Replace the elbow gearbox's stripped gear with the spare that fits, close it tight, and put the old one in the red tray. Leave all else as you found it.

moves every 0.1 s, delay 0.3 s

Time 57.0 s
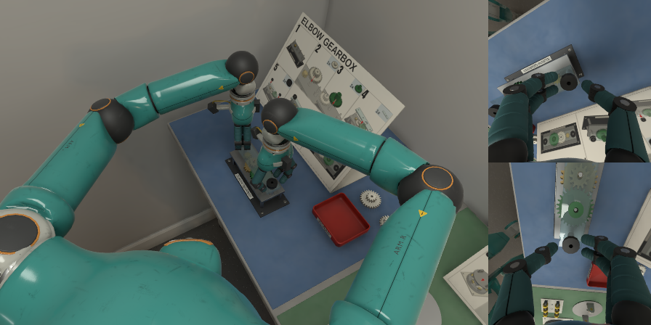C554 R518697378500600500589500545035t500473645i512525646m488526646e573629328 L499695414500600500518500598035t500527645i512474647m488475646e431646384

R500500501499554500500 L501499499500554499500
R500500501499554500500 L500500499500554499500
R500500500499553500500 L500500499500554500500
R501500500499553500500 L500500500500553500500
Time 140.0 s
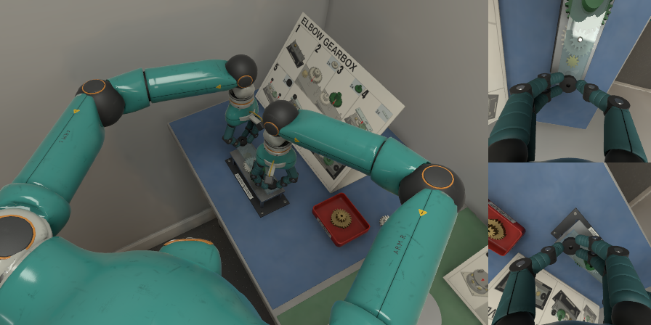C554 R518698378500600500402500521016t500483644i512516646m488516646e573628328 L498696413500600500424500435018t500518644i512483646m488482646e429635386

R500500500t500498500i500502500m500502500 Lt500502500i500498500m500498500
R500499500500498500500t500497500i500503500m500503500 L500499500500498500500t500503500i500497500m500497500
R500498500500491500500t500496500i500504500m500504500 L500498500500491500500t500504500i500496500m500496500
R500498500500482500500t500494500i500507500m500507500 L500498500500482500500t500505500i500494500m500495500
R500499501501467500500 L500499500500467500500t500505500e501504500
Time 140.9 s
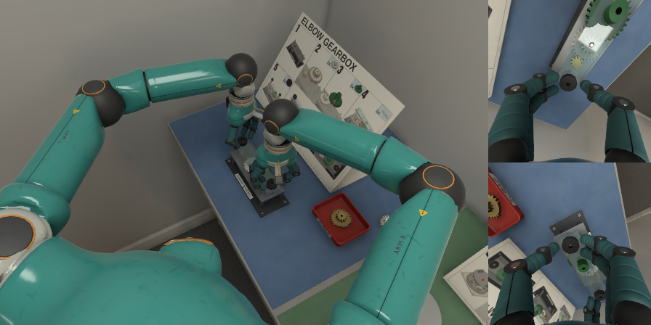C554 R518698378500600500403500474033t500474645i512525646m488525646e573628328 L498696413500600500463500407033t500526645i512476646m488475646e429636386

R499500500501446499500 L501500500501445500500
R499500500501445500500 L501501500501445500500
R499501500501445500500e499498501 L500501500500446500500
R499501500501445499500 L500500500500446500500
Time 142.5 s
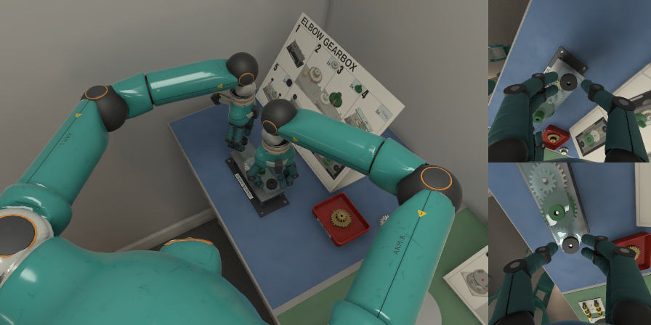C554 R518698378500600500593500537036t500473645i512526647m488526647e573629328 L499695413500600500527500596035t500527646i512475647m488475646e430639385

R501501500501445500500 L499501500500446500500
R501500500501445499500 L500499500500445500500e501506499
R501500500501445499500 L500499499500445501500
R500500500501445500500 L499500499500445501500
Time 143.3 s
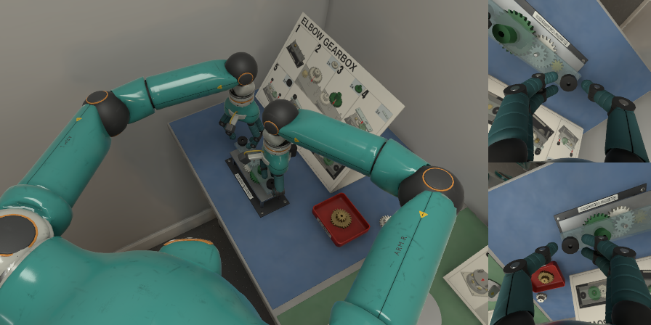C554 R518698378500600500460500591036t500473645i512526647m488526647e573629328 L498696413500600500403500523035t500527646i512475647m488475646e430643385

hold
R499501500t500508500i500491500m500491500 Lt500491500i500509500m500508500
Rt500503499i500497499m500497499 L500501500t500496499i500503499m500502500
R500502500499501499500t500512496i500490497m500490497 L500502500t500487496i500510497m500509498
R500502500t500505500i500494500m500494500 L500502499499501500500t500494500i500506500m500505500
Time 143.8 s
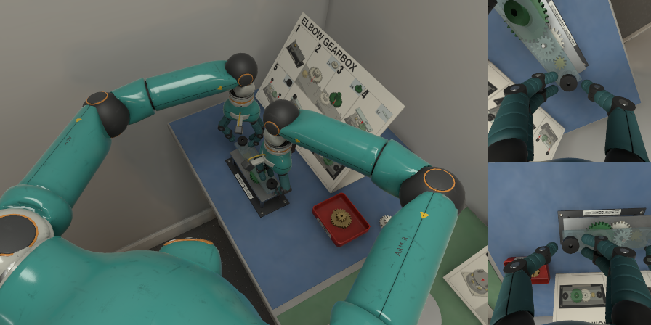C554 R518698378500600501451499587033t500474646i512525647m488525647e574630328 L498696413500600500401500513033t500526646i512476647m488476647e430643385

Rt500503501i500496501m500496501 Lt500501501i500503501
Rt500499501i500500501m500501501 Lt500497499i500501500m500502500
R500501499500501500500t500511495i500492496m500493496 L500501500500501500500t500485493i500510496m500510496
R500501499500502500500t500522489i500484493m500484493 L500501500500502500500t500474487i500517492m500517492
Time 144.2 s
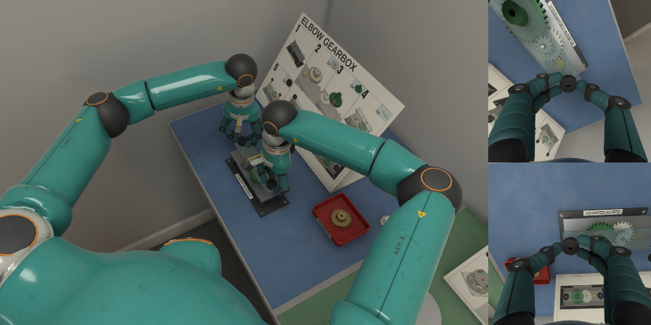C554 R518698378500600500451500587020t500480645i512518647m488518647e573630328 L498696413500600500401500514021t500520646i512482647m488481647e430643385

R500501500500508500500t500526486i500480491m500480491 L500500500500508500500t500473486i500519492m500519492
R500500500500518500500t500524488i500482492 L500500500500518500500t500473487i500519492m500520492
R499499500499533500500t500525488i500480492m500480492 L501500501500533499500m500521492
R499499500499546501500 L501500501500546499500
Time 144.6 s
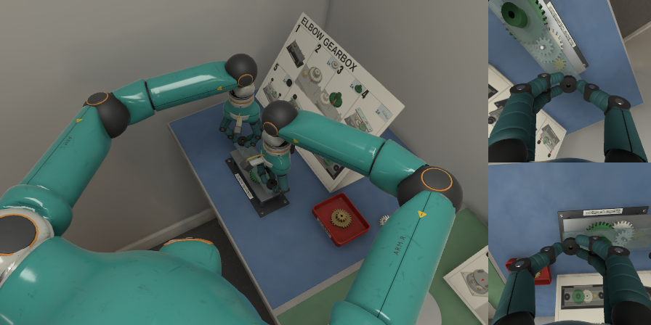C554 R518699378501600500456500590016t500483644i512517645m488516645e573630328 L498696413500600500402500520017t500517644i512484645m488482646e430643385

R499499500499553501500e500497501 L501499501500553500500t500474487
R499500500499554500500 L502499500500554500500
R499500501499554500500 L502500500500554500500
R499499501500554500500 L502500500500554500500
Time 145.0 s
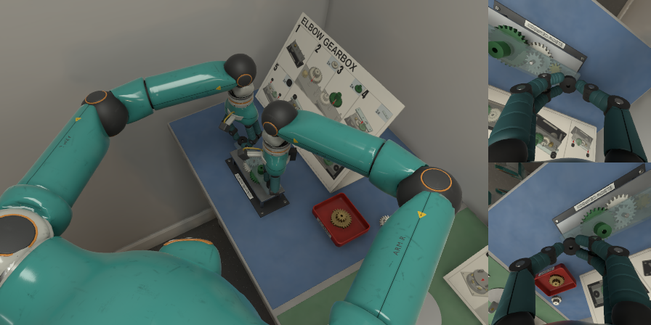C554 R518699378500600500516501599016t500483644i512516645m488516645e573630328 L498696413500600500431500572017t500517644i512484645m488482646e429642385

R500500501500554500500 L502499499500554500500
R500500501499553500500 L502499499499554500500
R500499501499553500500 L502500499499554499500
R500499500499554500500 L502500498500554499500
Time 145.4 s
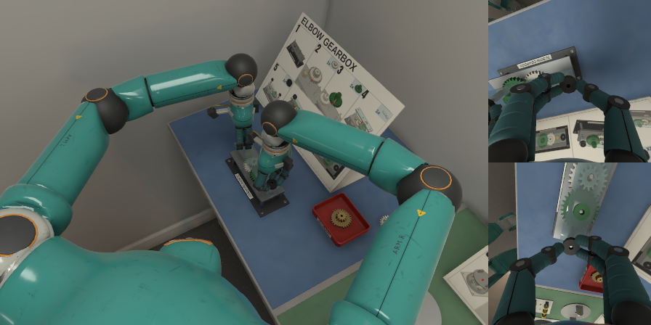C554 R517699378500600500582500557016t500483644i512516645m488516645e573629329 L498696414500600500504500600017t500517644i512484645m488482646e430640385

R500500500499554501500 L502499498500554500500
R500500500499554501500 L502499498500554500500
R501499500499554500500 L501499497500554500500
R501499500499554500500e499496500 L501499497500554499500
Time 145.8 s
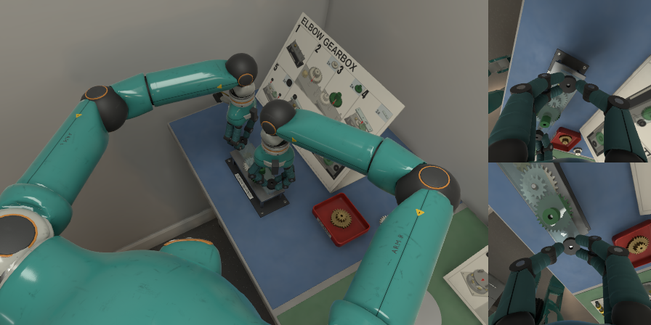C554 R517699378500600500598500481016t500483644i512516646m488516645e572630329 L499696414500600500574500567017t500517644i512484645m488482646e430639385

R501499500500554500500 L501499497499554500500
R501499500500554500500 L500499497499554500500
R501500500500554500500 L500499497500554500500
R501499500499554500500 L499499498500554499500
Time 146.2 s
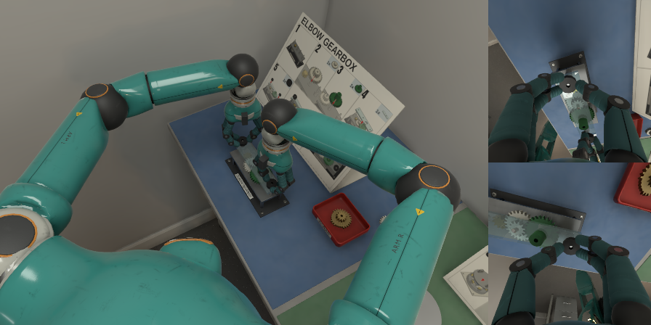C554 R518699379500600499555499416016t500483644i512516646m488516646e572629329 L499696413500600500600500494017t500517644i512484645m488482646e430638385

R500499499499554500500 L499499498499554500500
R500499499500554500500 L499499498499554500500
R500499499500553500500 L499499498500554500500
R500499499499553501500 L498499499500554499500
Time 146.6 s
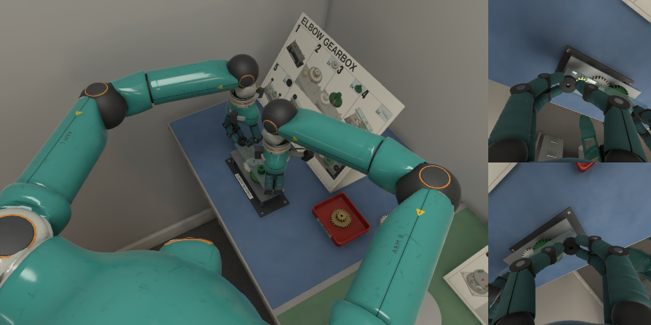C554 R518699379501600499478499402016t500483644i512516646m488516646e572629329 L499696413500600500565500424017t500517644i512484645m488482646e430637385

R500499499499554501500 L498499499499554500500
R500499499499551500500 L499499500500550500500
R500499499500532500500 L500499500500532500500i500522491m500520491
R499499500500512500500 L501499499500513499500
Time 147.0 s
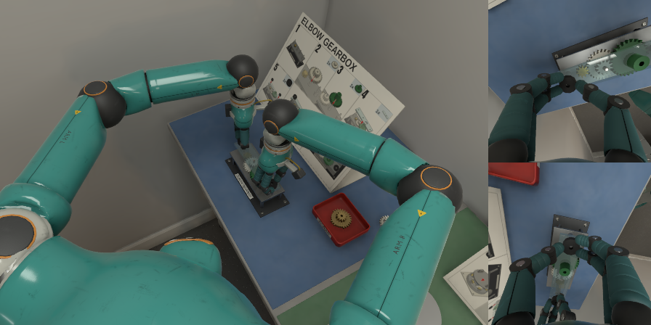C554 R518699378500600499415500447016t500483644i512516646m488516646e573629328 L499696412500600500491500400017t500517644i512482646m488483646e429636386

Re499496501 Li500523490m500517492
L502499499
hold
Rt500519491i500485494m500484494 Lt500481491i500517493m500513494
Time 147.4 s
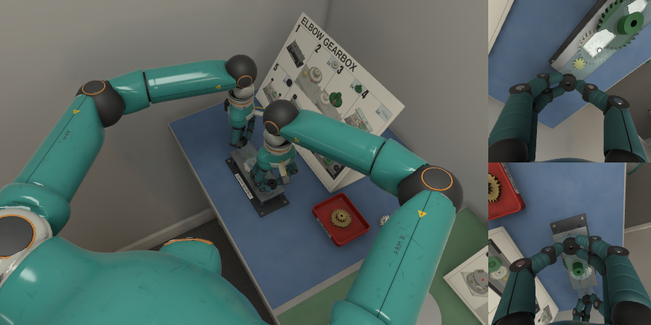C554 R519699378500600499404500473016t500483644i512516646m488516646e573629328 L498697413500600500464500407015t500516644i512482646m488485645e428636386

Rt500507497i500495498m500495498 Lt500493497i500506498m500504498
Rt500499500i500501500m500501500 L502499499499500500500t500501500i500499500m500499500
Rt500498500i500502500m500502500 Lt500502500i500498500m500498500
R500498500t500497500i500503500m500503500 L502498499t500503500i500498500m500497500
Rt500497500i500504500m500504500 Lt500504500i500497500m500496500
R500498500t500487500i500514500m500513500 L502497499t500514501i500488500m500485500
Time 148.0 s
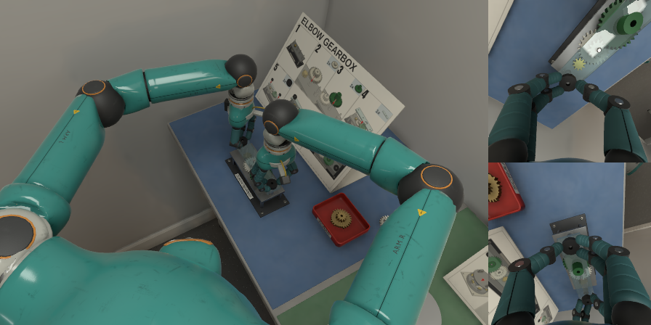C554 R518698378500600499404500473020t500481644i512518646m488518646e573628328 L498696413500600499464499407020t500518644i512480646m488484646e429636386

R500492500t500482501i500520500m500518500 L501489500501500500500t500518501i500484500m500476500
R501484500501499500500i500516501 L500478501502500499500t500516501i500486500m500477500
R501474499503499499500m500510500 L497466502507500496500m500489500
R502466498505500499500i500503500 L495460503512500494500i500496500m500499500
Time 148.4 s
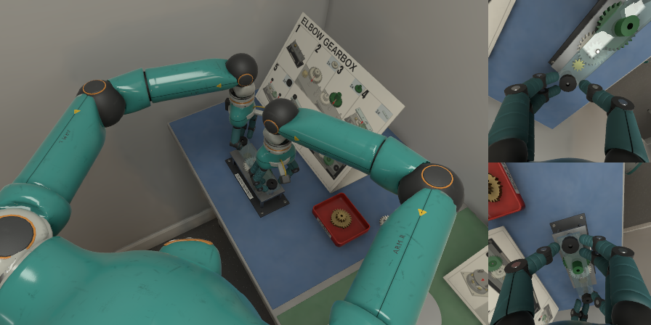C554 R518697378500600500404500473042t500470645i512529646m488528646e573628328 L499694412500600500464500407042t500530645i512471647m488471646e429635386

R504459497508501499500 L493462506514501492500
R507459496510501499500 L491470509515501491500
R512464495512501498500 L488479512516501492500
R516469494514502498500 L486486514516501492500e468500499
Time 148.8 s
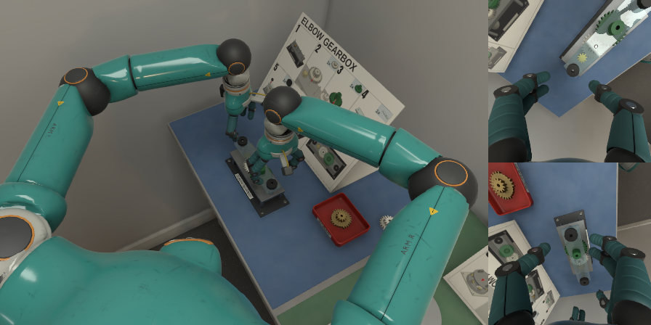C554 R519683378501600507404503473059t500461645i512538647m488538646e576620325 L497679414509599515464517408060t500539645i512463646m488461646e420627387

R519479493515502499500 L486494515516501491500e467505497
R520488492515501499500 L486498514517501491500
R518496493515501498500 L488499512517501492500
R515501494515501498500 L489502510516501492500
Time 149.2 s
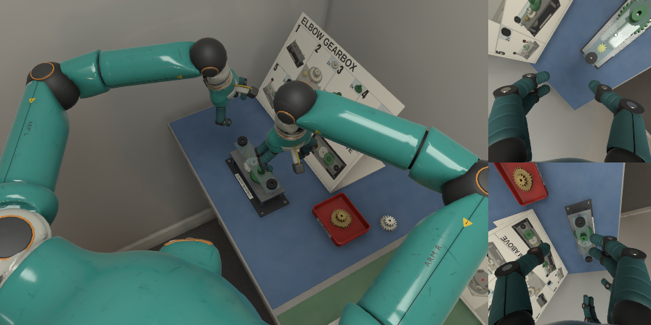C554 R525670376503596527403510477060t500461645i512538646m488538646e584612316 L492672420521590538466543416060t500539645i512462646m488462646e406626386

R514501495515501499500 L490502510516501492500
R515500494515501499500 L489502511516501492500
R517501493515502499500e514503476 L488501512517500492500
R516501494514502499500 L488501512516500492500
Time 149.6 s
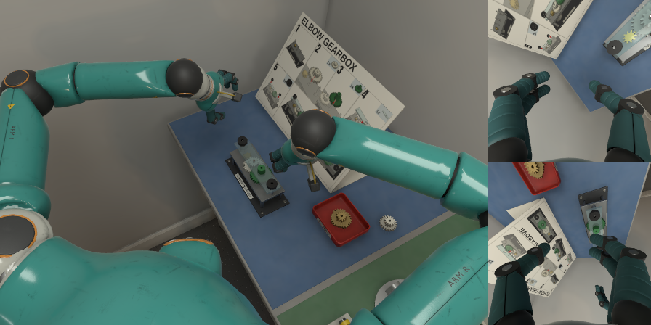C554 R532668374506587548403517481060t500461645i512538646m488538646e592613306 L487672426532575558472566430060t500539645i512462646m488462646e395629384

R510501496508501499500 L493501508510501495500
L498500503
R501500500
R500500500500500500500
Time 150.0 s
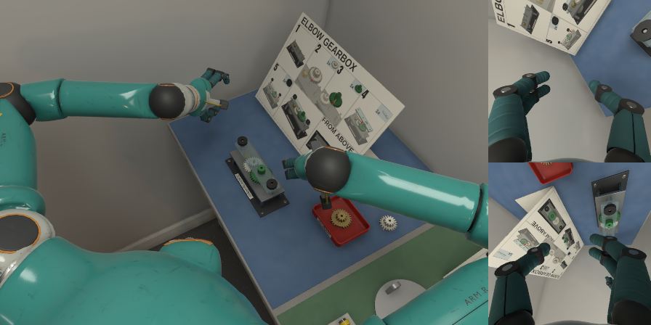C554 R538669372508577563403521486060t500461645i512538646m488538646e598615297 L483672430539558572479581446060t500539645i512462646m488462646e386633381

hold
hold
hold
hold
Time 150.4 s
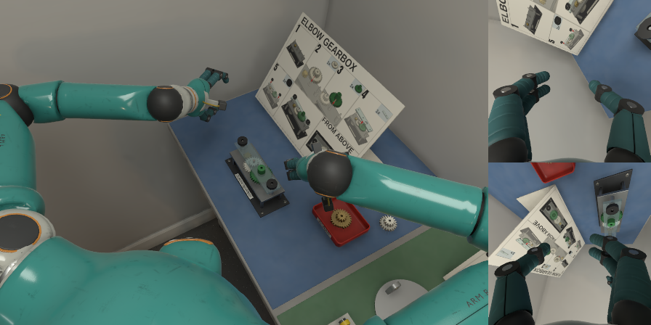C554 R539668372508577564403522486060t500461645i512538646m488538646e598615297 L483672431539557572479582446060t500539645i512462646m488462646e386633381

hold
hold
hold
hold
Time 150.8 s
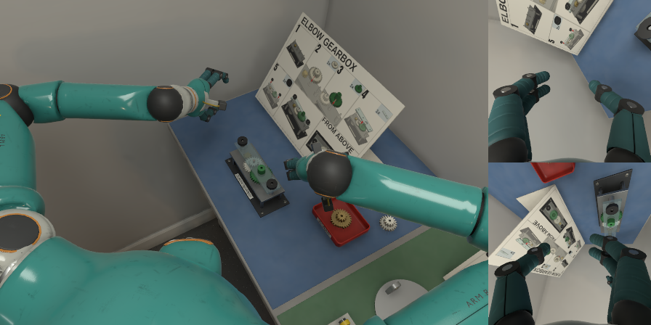C554 R539668372508577564403522486060t500461645i512538646m488538646e598615297 L483672431539557572479582446060t500539645i512462646m488462646e386633381

hold
hold
hold
hold
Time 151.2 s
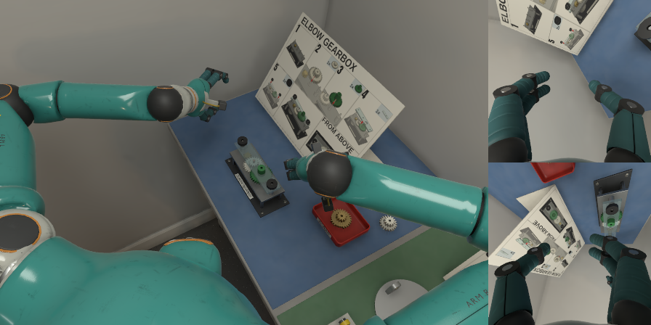C554 R539668372508577564403522486060t500461645i512538646m488538646e598615297 L483672431539557572479582446060t500539645i512462646m488462646e386633381

done
